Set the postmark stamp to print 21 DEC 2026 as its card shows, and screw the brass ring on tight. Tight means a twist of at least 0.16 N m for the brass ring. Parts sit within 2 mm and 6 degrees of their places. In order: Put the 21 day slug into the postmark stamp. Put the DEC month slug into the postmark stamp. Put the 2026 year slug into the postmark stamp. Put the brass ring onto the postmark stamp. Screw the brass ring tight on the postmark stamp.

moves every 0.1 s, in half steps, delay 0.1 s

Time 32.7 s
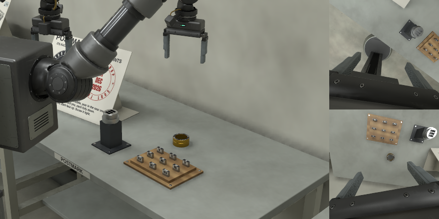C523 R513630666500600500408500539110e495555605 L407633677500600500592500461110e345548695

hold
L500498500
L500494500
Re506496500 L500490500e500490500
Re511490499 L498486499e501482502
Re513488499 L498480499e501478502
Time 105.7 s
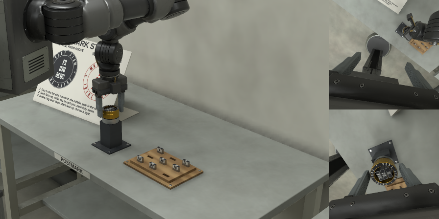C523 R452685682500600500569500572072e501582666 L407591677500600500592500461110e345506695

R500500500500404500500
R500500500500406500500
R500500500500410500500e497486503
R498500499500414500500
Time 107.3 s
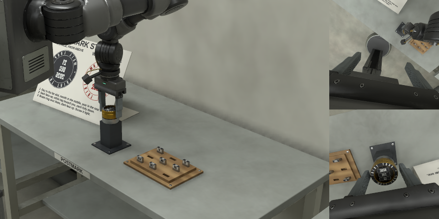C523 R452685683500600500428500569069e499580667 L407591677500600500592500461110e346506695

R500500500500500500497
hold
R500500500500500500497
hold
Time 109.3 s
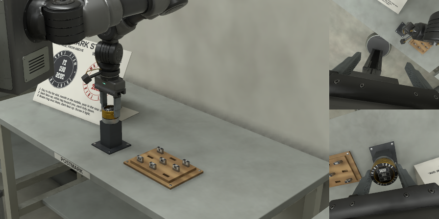C523 R452685683500600500438500578058e499579668 L407591677500600500592500461110e345506695

R500498500500556500500
R500498500500562500500
R500498500500568500500
R500498500500572500500
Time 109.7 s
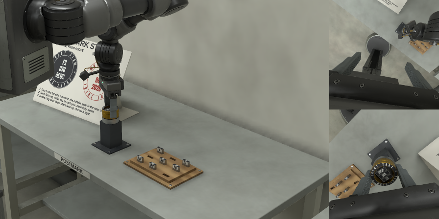C523 R452685683500600500477500597058e500581667 L407591677500600500592500461110e345506695

R500498500500576500500e502500499 Le500498500
R500498500500580500500
R500498500500584500500
R500498500500588500500
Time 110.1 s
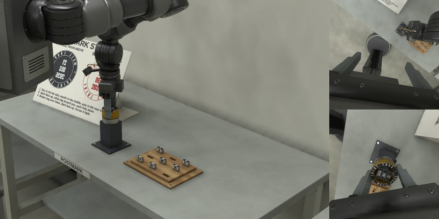C523 R452685683500600500533500595058e500582666 L407591677500600500592500461110e345506695

R500498500500592500500e502504499
R500498500500594500500
R500498500500594500500
R501498498500598500500
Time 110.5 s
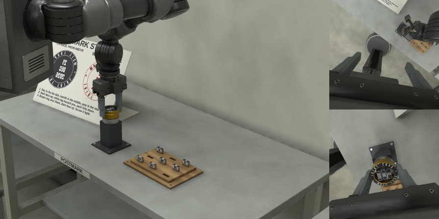C523 R452685682500600500584500554058e501583666 L407591677500600500592500461110e346505695

R501498498500600500500e505502497
R501498498500602500500
R501498498500602500500
R501498498500602500500
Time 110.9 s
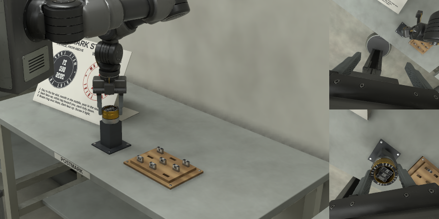C523 R452685682500600500599500485058e502585665 L407591677500600500592500461110e345506695

R501498498500602500500e503506497
R500498500500604500500
R500498500500604500500
R500498500500602500500e502500499
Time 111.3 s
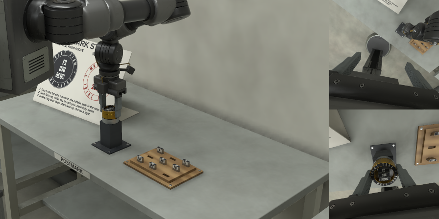C523 R452685682500600500564500423058e502587664 L407591677500600500592500461110e345506695

R501498498500600500500
R501498498500600500500
R501498498500596500500
R500498500500594500500
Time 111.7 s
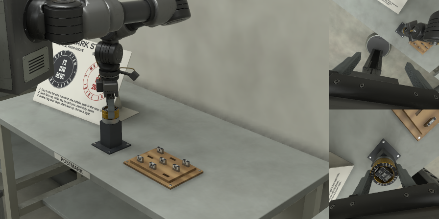C523 R452685682500600500499500400058e503588664 L407591677500600500592500461110e345506695

R500498500500592500500e500500500
R500498500500590500500
R500498500500588500500
R500498500500584500500
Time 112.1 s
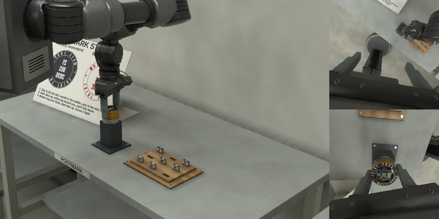C523 R452685683500600500439500420058e503589663 L407591677500600500592500461110e345506695

R500498500500580500500
R500498500500576500500
R500498500500572500500e500500500
R500498500500566500500
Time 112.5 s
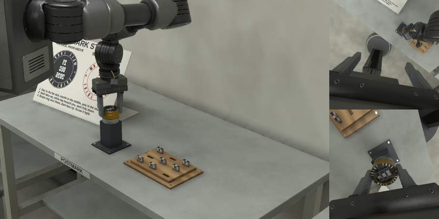C523 R452685683500600500407500464058e503590663 L407591677500600500592500461110e345506695

R500498500500560500500
R500498500500554500500
R500498500500548500500
R500498500500528500500
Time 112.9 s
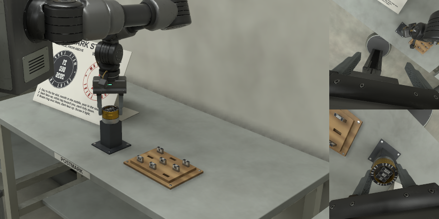C523 R452685683500600500400500502058e503591663 L407591677500600500592500461110e345506695

hold
R500498500500502500500
hold
hold
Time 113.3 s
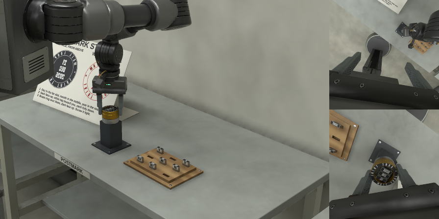C523 R452685683500600500400500507058e503592663 L407591677500600500592500461110e345506695

hold
R500496500500500500514
hold
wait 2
R501500498500496500500
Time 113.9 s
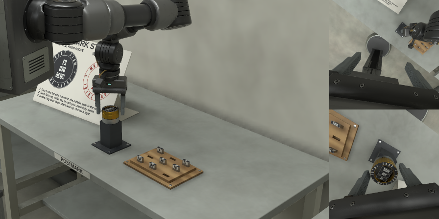C523 R452685683500600500400500507072e503591663 L407591677500600500592500461110e345506695

R501500498500480500500
R498500499500460500500
R498500499500446500500e496488505
R500500500500438500500
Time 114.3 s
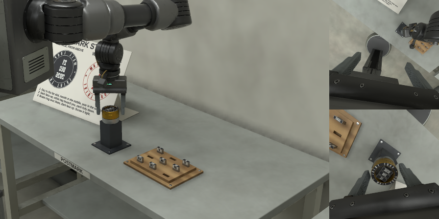C523 R452685683500600500401500488072e503590663 L407591677500600500592500461110e345506695

R500500500500432500500
R500500500500426500500
R500500500500420500500
R500500500500414500500
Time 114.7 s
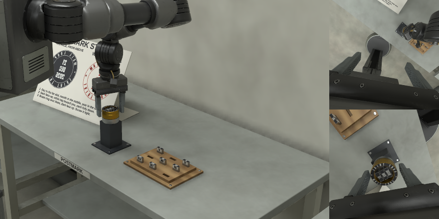C523 R452685683500600500418500443072e503589663 L407591677500600500592500461110e345506695

R500500500500410500500
R500498500500408500500e495490505
R498498499500404500500
R498498499500400500500
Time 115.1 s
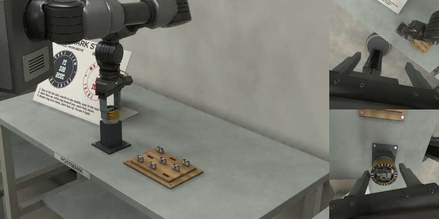C523 R452685682500600500469500405072e503588664 L407591677500600500592500461110e346505695

R499500498500398500500
R500500500500396500500e499490504
R500500500502396501500
R500500500502394501500
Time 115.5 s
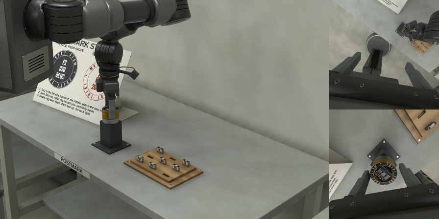C523 R452685682500600500541500409072e502587664 L407591677500600500592500461110e345506695

R500500500500392500500e495490505
R500500500500394500500
R499498502500394500500
R500498500500396500500
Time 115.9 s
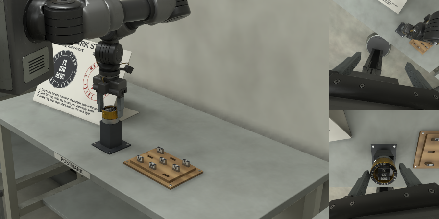C523 R452685682500600500592500462072e502585665 L407591677500600500592500461110e345506695

R500500500500398500500e496488505
R501500498500398500500
R502500501500402500500
R500500500500404500500
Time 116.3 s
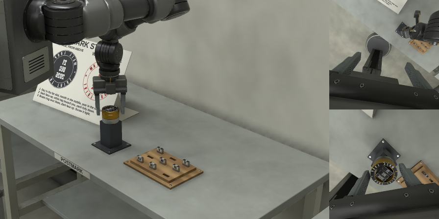C523 R452685682500600500594500533072e501583666 L407591677500600500592500461110e345506695

R500500500500408500500
R500500500500412500500e497490503
R499500502500416500500
R499498502500422500500
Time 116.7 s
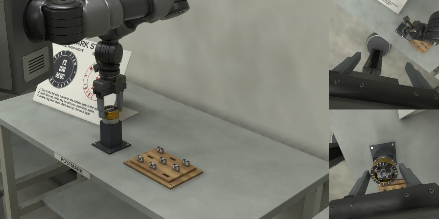C523 R453685682500600500555500583072e500582666 L407591677500600500592500461110e345506695

R498500499500428500500
R500500500499434502500
R500500500499440502500e500492500
R500500500500450500500
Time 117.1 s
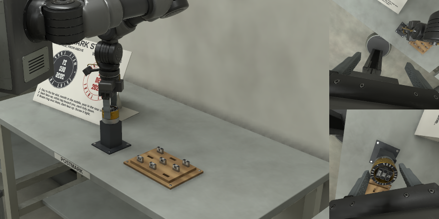C523 R452685683500600500508500600072e500581666 L407591677500600500592500461110e345506695

R498500499500470500500
R498500499500488500500
hold
R500498500500500500497
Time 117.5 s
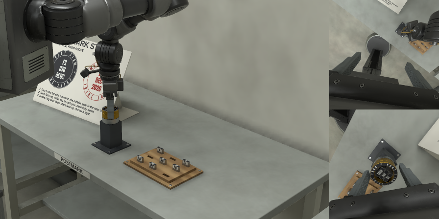C523 R452685683500600500489500599072e500581667 L407591677500600500592500461110e345506695

hold
hold
R500500500500500500497
hold
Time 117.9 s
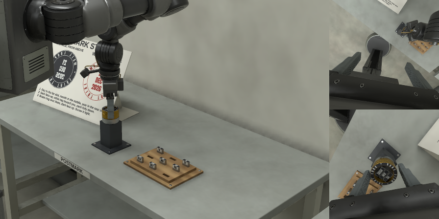C523 R452685683500600500489500599066e500581667 L407591677500600500592500461110e345506695

R500500500500500500497
hold
R501500498500500500497
hold
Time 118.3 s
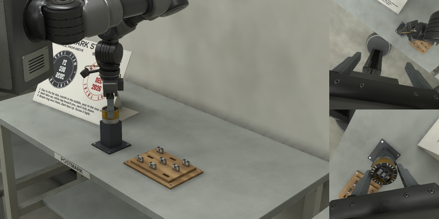C523 R452685683500600500489500599060e500581667 L407591677500600500592500461110e345506695

R500500500500500500497
hold
hold
hold
hold
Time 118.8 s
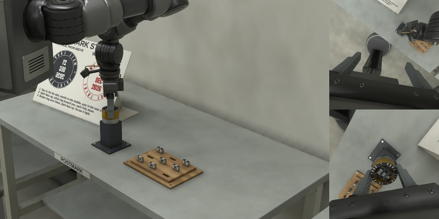C523 R452685683500600500489500599059e500581667 L407591677500600500592500461110e345506695

hold
hold
R500502500
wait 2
R500502500500518500500
R500502500500538500500
R500502500500554500500
R500502500500562500500
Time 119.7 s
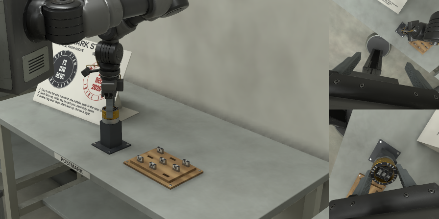C523 R452685682500600500512500599059e500581666 L407591677500600500592500461110e345506695

R500502500500568500500
R500502500500572500500e499504502
R500502500500570500500
R500502500500566500500
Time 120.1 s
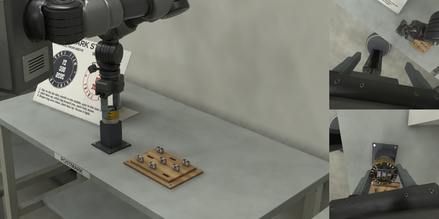C523 R452685682500600500556500583059e501582666 L407591677500600500592500461110e345506695

R500502500500560500500
R500502500500550500500
R500502500500530500500
hold
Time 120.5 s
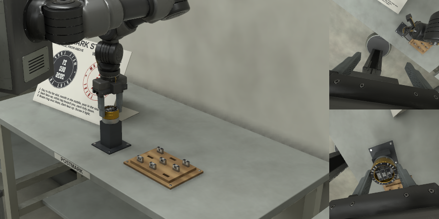C523 R452685682500600500581500559059e501583665 L407591677500600500592500461110e345506695

hold
R499502502500516500500
R500502500500532500500
R500502500500546500500
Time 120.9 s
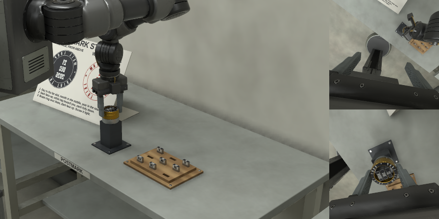C523 R452685682500600500587500550059e501584665 L407591677500600500592500461110e345506695

R500502500500554500500e498500501
R500502500500558500500
R500502500500558500500
R500502500500552500500
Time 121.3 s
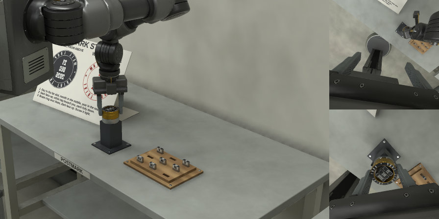C523 R452685682500600500599500513059e501584665 L407591677500600500592500461110e345506695

R500502500500542500500
R500502500500524500500
hold
hold
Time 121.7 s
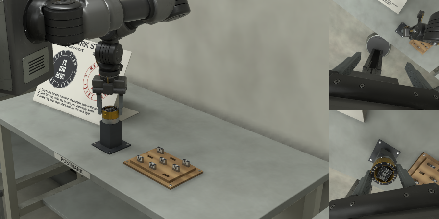C523 R452685682500600500600500493059e502585665 L407591677500600500592500461110e345506695

R500502500500524500500
R500502500500548500500
R500502500500562500500
R500502500500558500500
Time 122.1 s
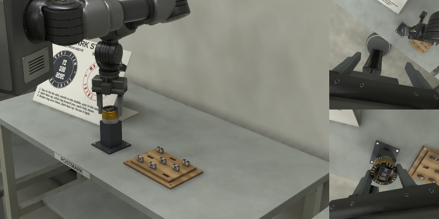C523 R452685682500600500594500467058e502586665 L407591677500600500592500461110e345506695

R500502500500538500497
R500502500500516500508
hold
hold
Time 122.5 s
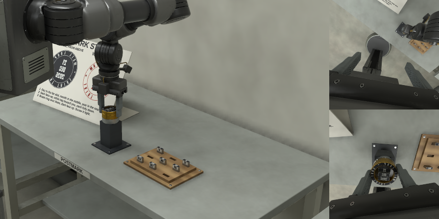C523 R452685682500600500588500452059e502586665 L407591677500600500592500461110e345506695

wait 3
R500500500500500500505
hold
R500500500500504500500
R500500500500508500500e497492503
R500500500500512500500e497492503
R500500500500512500500
hold
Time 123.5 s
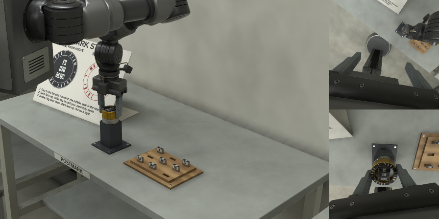C523 R452685682500600500585500447058e502585665 L407591677500600500592500461110e345506695

hold
R500500500500508500500
R500500500500514500500
R500500500500516500500
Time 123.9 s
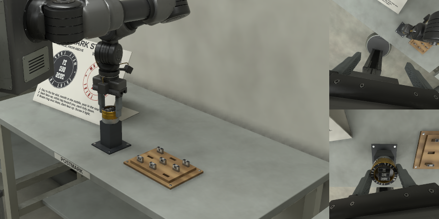C523 R452685682500600500583500444058e502586665 L407591677500600500592500461110e345506695

R500500500500516500500
hold
hold
hold
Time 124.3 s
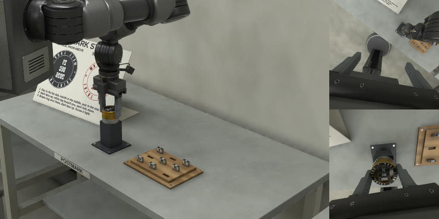C523 R452685682500600500578500438058e502586665 L407591677500600500592500461110e345506695

R500500500500508500500
R500500500500514500500
R502500501500518500500
R502500501500518500500
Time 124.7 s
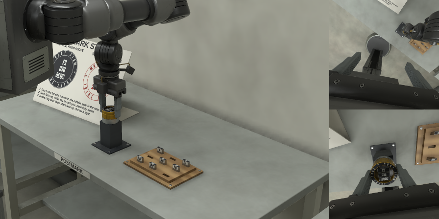C523 R452685682500600500575500434059e502586665 L407591677500600500592500461110e345506695

R500500500500514500500
R501502498500508500505
hold
hold
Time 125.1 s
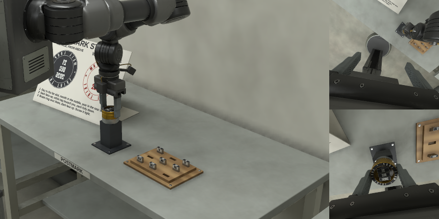C523 R452685682500600500571500430059e502586665 L407591677500600500592500461110e345506695

hold
hold
R501498498
R501496498
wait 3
